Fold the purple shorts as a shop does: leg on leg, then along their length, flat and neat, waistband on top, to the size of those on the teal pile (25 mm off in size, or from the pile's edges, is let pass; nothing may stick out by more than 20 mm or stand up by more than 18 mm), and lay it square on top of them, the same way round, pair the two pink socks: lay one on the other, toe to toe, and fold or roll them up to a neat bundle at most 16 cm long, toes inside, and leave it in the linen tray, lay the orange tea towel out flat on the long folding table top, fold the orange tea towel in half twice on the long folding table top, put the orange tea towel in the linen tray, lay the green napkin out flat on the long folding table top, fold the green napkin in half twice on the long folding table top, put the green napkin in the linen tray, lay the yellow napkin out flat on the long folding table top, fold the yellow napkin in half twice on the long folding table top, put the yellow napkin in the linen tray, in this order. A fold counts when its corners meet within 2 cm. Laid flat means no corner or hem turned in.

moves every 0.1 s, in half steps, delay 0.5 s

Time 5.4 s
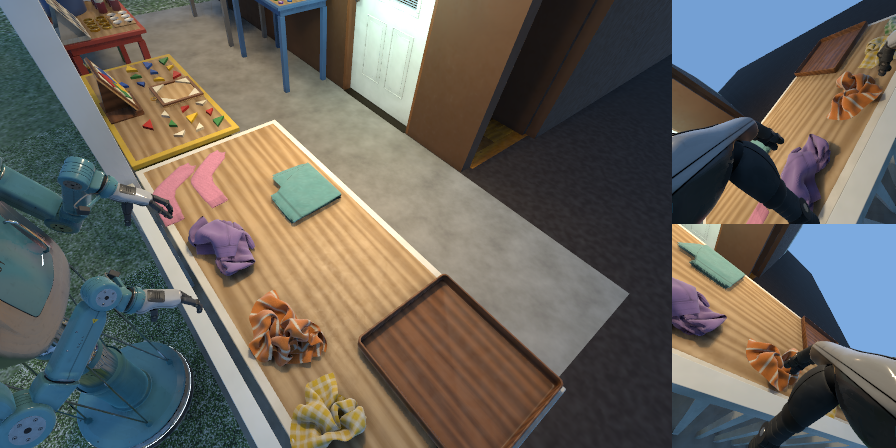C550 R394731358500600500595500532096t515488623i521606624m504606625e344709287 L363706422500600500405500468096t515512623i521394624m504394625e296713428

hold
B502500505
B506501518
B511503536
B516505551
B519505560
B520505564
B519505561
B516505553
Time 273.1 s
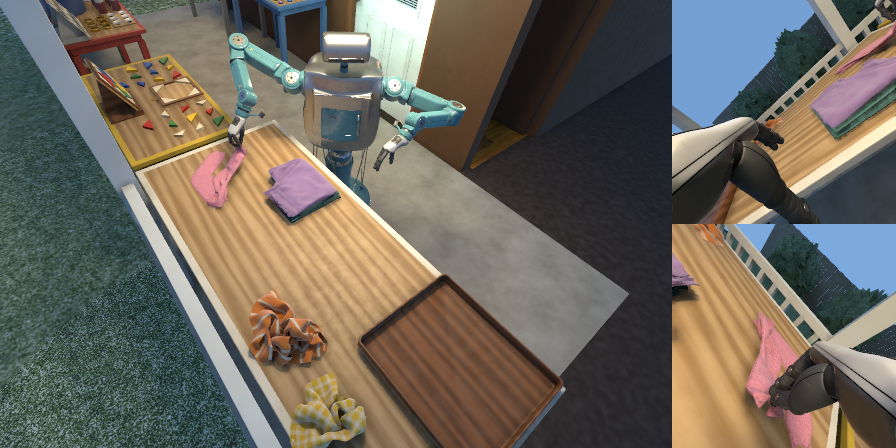C550 R391766589496600496441494420000t515540625i523546624m505549625e390690676 L560750543479595478567530568096t516512623i521394624m504394625e645727610

R507500488 B500501493
R508502486500496500500 B500500492
R509500484 B500500491
R509500482500496500500 B500501491
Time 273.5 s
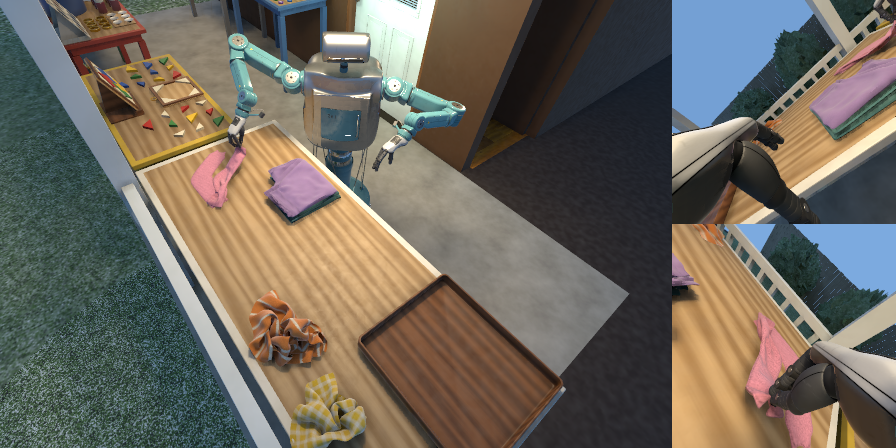C550 R391766589496600496441494419000t515540625i523546624m505549625e390691677 L559750542479595479568530567096t516512623i521394624m504394625e644727608

R510500480500496500500 B500501490
R513500480500496500500 B500501489
R511500478500494500500 B501501487
R512500477500494500500 B501501487
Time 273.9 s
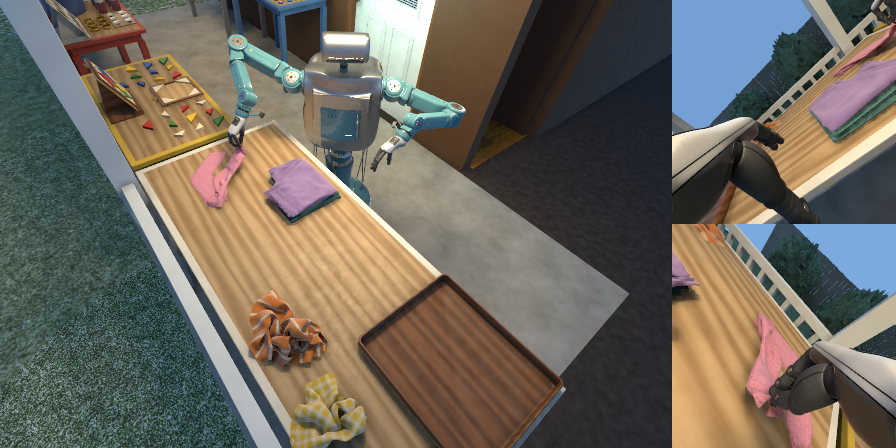C550 R391766590496600496441494419000t515540625i523546624m505549625e388692677 L556750541478595479569530565096t516512623i521394624m504394625e643727605

R514500475500494500500 B500501486
R515500474500494500500 B500501486
R515500474500494500500 B500501485
R517500470500494500500 B500501484
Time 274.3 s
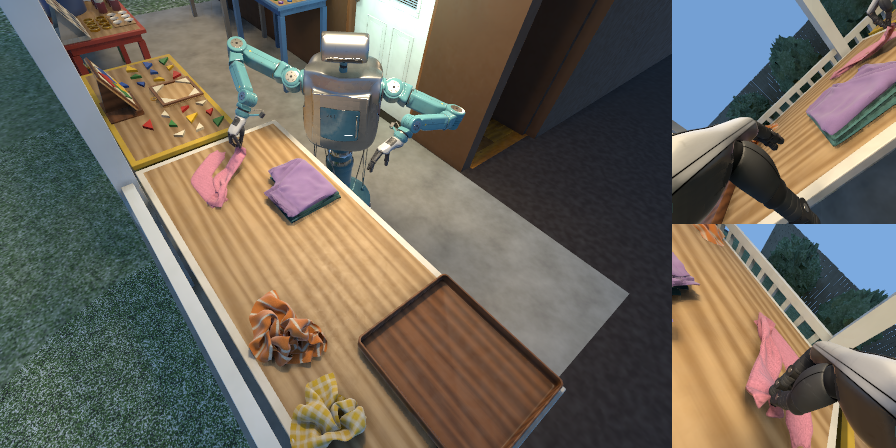C550 R392766589496600496441495419000t515540625i523546624m505549625e387695678 L553750540477595480571530563096t516512623i521394624m504394625e641727601

R517500470500492500500 B500501483
R518500469498492499500 B500501482
R517500468498492499500 B500501482
R518500466500492500500 B501501482
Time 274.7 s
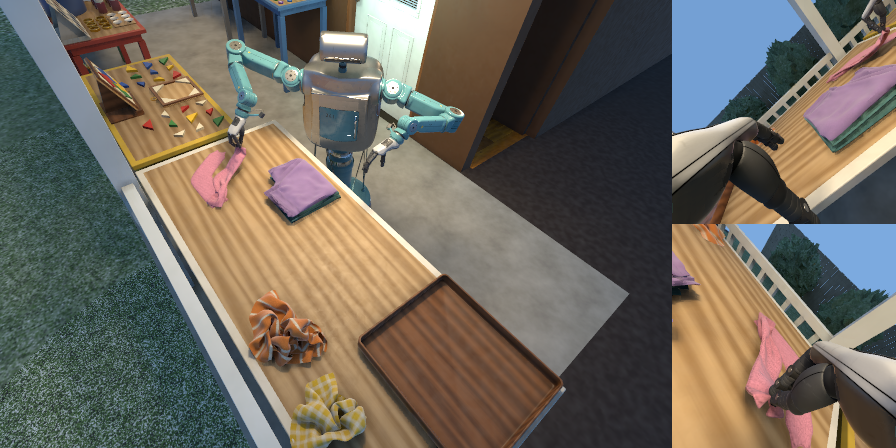C550 R391766589496600496441495419000t515540625i523546624m505549625e385699678 L548750538477595481574530560096t516512623i521394624m504394625e639727595

R521500466500492500500 B501502481
R521500463500492500500 B500502480
R521500463500492500500 B500501479
R522498464499492502500 B500501479
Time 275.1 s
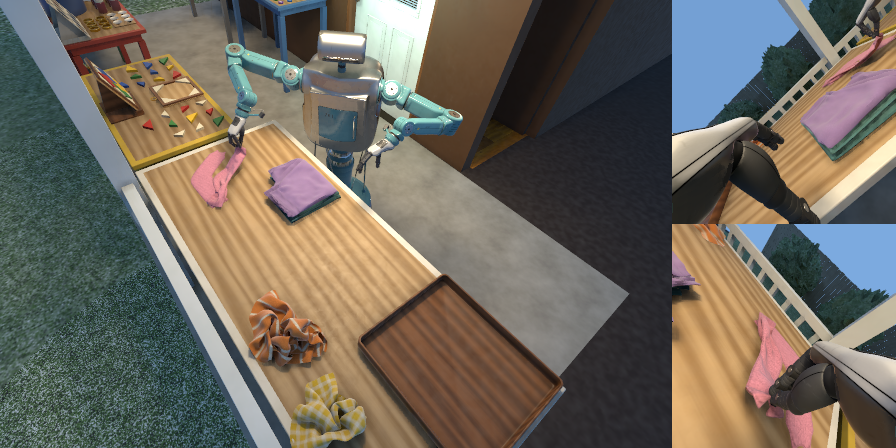C550 R391766589497600496441495419000t515540625i523546624m505549625e383705680 L542750537476595482577530556096t516512623i521394624m504394625e635727589

R522500461500490500500 B500502478
R523500460500490500500 B500502478
R525500461500490500500 B501501478
R523502460500490500500 B501501477
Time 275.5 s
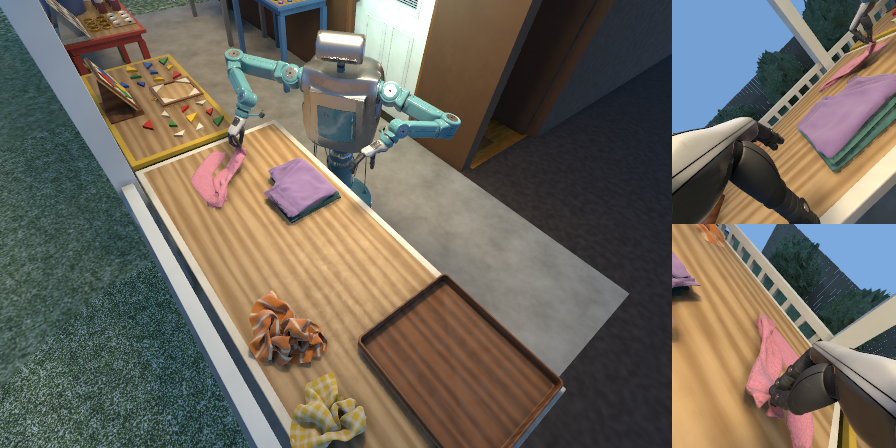C550 R392766589497600496441495419000t515540625i523546624m505549625e382712680 L535750535475595484580530551096t516512623i521394624m504394625e631727581

R523500457500490500500 B500502477
R524498458499490502500 B500502477
R526498459499490502500 B500502476
R524502458500490500500 B500502475
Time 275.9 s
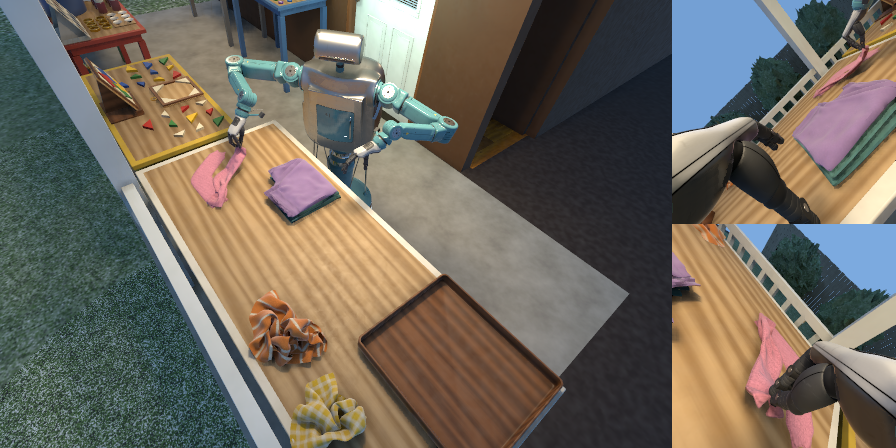C550 R392766589497600496441495419000t515540625i523546624m505549625e381720680 L527750534474595485584530546096t516512623i521394624m504394625e626727574

R524502455500490500500 B501502475
R527500455500490500500t502500500i498504501m500501500 B501501476
R527500455500490500500 B500501476
R525500456500490500500t502502500 B500502475
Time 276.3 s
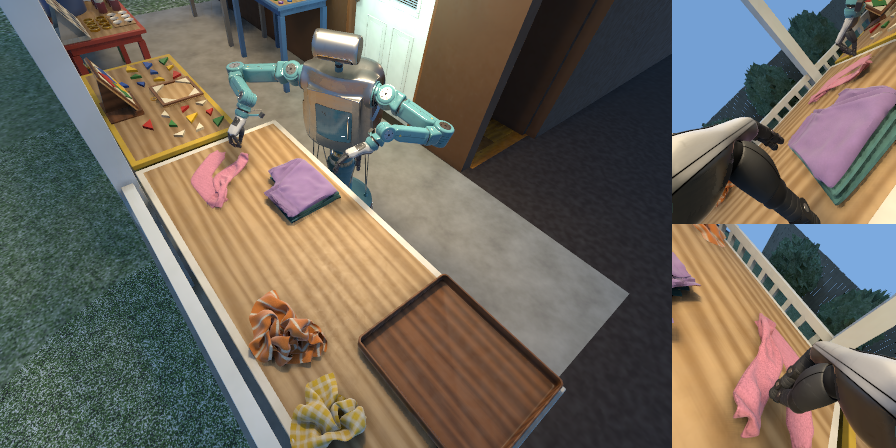C550 R392766589496600496442494419000t514546623i522543623m505548625e382727680 L518750534473595487587530540096t516512623i521394624m504394625e620727566

R527500458500490500500t503505498i500501500m500499499 B500502475
R527500455500490500500 B500502475
R525500454498488499500 B501502475
R527500455498488499500t503508497i500498499m500497498 B501502474
